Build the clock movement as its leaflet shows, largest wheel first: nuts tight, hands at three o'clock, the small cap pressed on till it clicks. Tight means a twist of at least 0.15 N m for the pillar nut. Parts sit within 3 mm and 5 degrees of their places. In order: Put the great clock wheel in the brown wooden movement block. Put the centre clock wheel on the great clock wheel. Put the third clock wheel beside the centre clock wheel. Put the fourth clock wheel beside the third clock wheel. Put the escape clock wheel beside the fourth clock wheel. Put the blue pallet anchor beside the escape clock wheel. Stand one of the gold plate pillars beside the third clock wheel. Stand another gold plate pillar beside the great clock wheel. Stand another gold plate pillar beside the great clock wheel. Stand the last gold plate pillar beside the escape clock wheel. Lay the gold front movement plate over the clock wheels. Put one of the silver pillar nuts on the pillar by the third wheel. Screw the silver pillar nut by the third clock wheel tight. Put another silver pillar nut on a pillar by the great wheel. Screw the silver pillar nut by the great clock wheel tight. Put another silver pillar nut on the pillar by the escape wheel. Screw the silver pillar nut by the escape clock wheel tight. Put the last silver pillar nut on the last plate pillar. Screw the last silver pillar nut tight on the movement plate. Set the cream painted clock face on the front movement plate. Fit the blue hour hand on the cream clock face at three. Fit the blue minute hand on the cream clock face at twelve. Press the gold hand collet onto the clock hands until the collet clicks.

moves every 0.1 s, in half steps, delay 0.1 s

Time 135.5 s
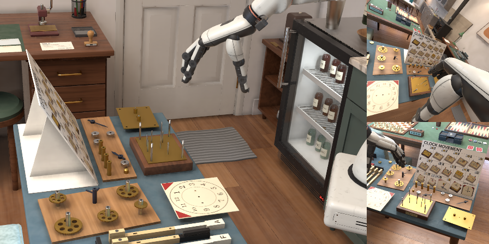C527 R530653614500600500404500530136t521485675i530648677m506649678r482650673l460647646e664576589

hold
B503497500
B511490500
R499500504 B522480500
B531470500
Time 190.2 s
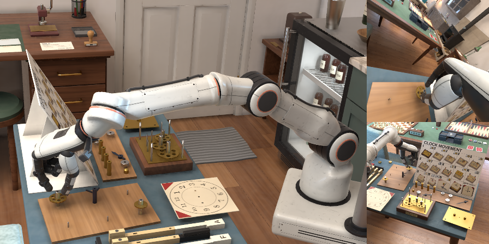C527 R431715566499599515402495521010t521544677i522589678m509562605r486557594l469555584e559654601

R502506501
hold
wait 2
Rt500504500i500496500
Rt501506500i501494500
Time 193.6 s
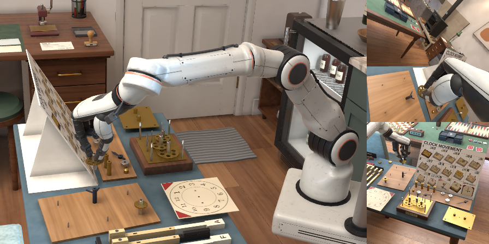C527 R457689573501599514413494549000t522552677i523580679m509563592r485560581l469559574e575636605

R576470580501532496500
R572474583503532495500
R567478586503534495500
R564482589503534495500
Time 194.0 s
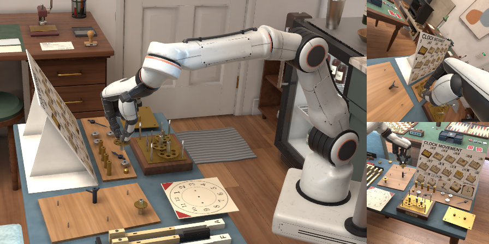C527 R473683590504599512427495568000t522552677i523580679m509563592r485560581l469559574e587626613

R560486592503532495500
R557490597503532497500
R551492597501532498500
R548496599501532498500
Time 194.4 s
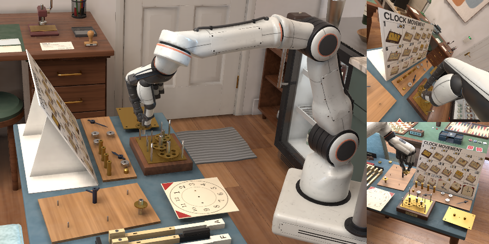C527 R485681610508599511445495584000t522552677i523580679m509563592r485560581l469559574e596620620

R540500603503530497500
R531504608503530497500
R517508609501528496500
R501512603501524498500
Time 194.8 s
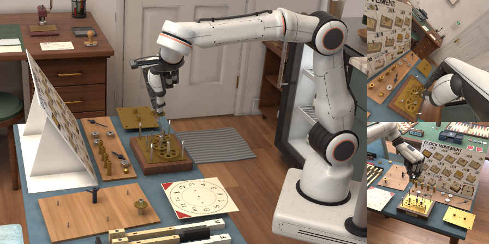C527 R492681632510599508465496594000t522552677i523580679m509563592r485560581l469559574e601618626

R482514585503520497500
R471518565504516499500
R478532536502508500500
R493542512
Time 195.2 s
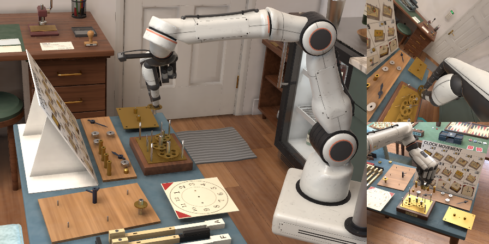C527 R489684647513599507477496597000t522552677i523580679m509563592r485560581l469559574e596620629

R502546501
R502542501
R502532501
R502520500
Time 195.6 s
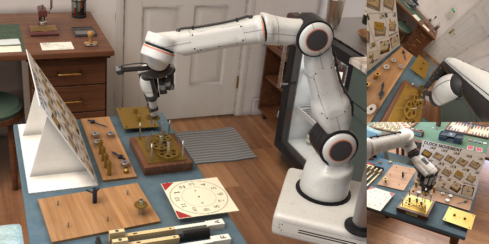C527 R488695648513599507478496597000t522552677i523580679m509563592r485560581l469559574e594620629

R504508501
R502502501
R502498501
hold
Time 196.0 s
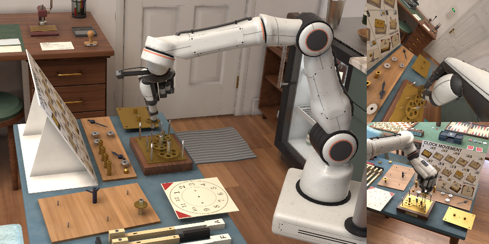C527 R488697648513599507478496597000t522552677i523580679m509563592r485560581l469559574e594620629

hold
R500500502
R499504502
R499506502
R502508501
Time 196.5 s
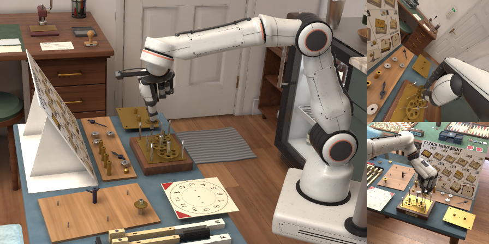C527 R487698648513599507478496597000t522552677i523580679m509563592r485560581l469559574e593620629

R502508501
R502506501
hold
hold
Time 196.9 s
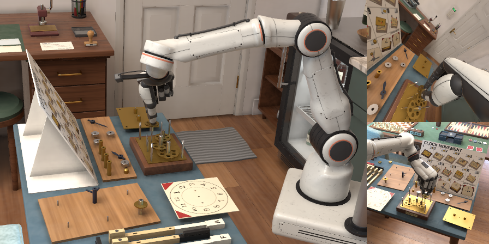C527 R487700648513599507478496597000t522552677i523580679m509563592r485560581l469559574e593621629

R502500501
R502502501
hold
hold
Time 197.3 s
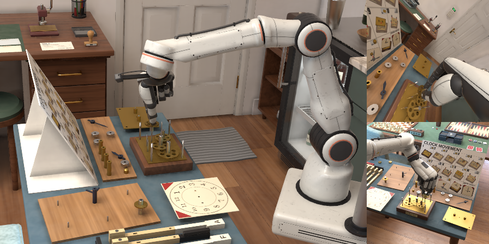C527 R487700648512599507478496597000t521552677i523580679m509563592r485560581l469559574e593621629

R502498501
R502494501
R502492501
R502490501
hold
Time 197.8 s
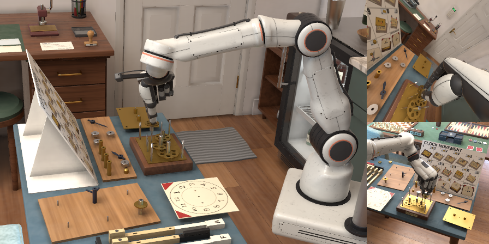C527 R487699648513599507478496597000t521552677i523580679m509563592r485560581l469559574e593621629

hold
Rt500507498i501491497
hold
hold
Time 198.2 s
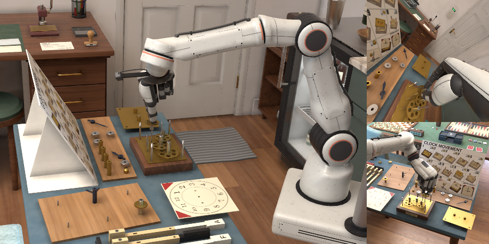C527 R487698649513599507478496597000t521552677i523580679m509563592r485560581l469559574e593621629

hold
R504500501502500501500
R504504501505500505500
R504506499
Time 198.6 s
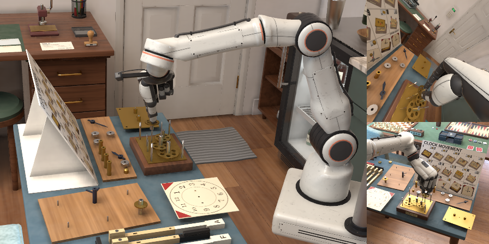C527 R488699649512599508478495597000t521552677i523579678m509563592r485560581l469559574e593620629

R502504500
R502502501
hold
hold
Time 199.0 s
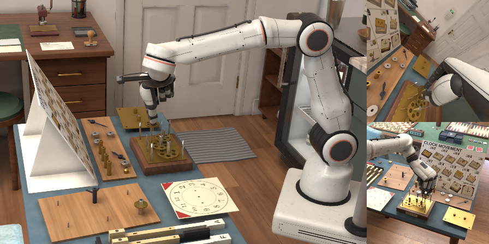C527 R488700649511599510478493597000t521552677i523579678m509563592r485560581l469559574e594620629

hold
R502508501
R502522500
R502532500
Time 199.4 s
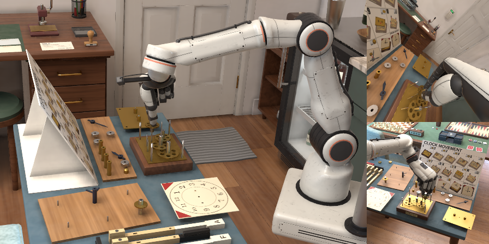C527 R488702649511599510478493597000t521552677i523579678m509563592r485560581l469559574e594620629

R502534501
R502530501
R500522502
R502510501
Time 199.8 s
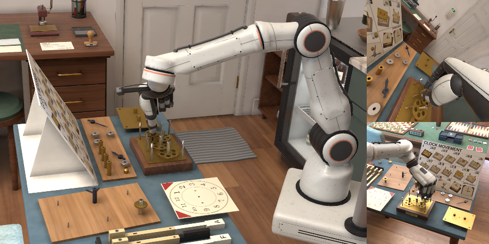C527 R488709648511599510478493597000t521552677i523579678m509563592r485560581l469559574e592621628

R502502501
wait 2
Rt500504499i500496499
Rt501500500i500499500
Rt500499500i500501500
Rt500498500i500502500
